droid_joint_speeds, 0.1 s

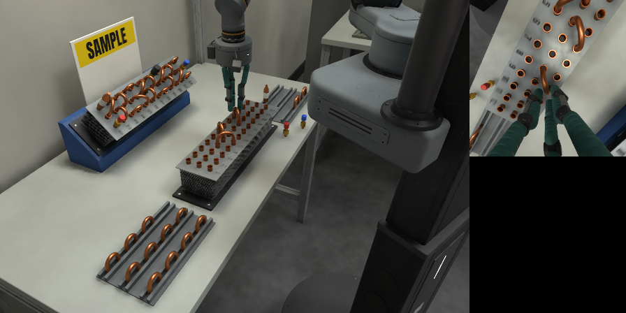R joints 29 -58 50 113 -5 20 14, 494 87 135, -1 -1 -100, -18 98 0, 19. Torso joints 871. Base. Camera -292 692 678, 64 -49 -60, -61 -79 0

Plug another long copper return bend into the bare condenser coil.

[0.00, 0.04, -0.24, 0.07, -0.05, 0.20, -0.04, 0.85, 0.000, 0.000, 0.000, 0.00]
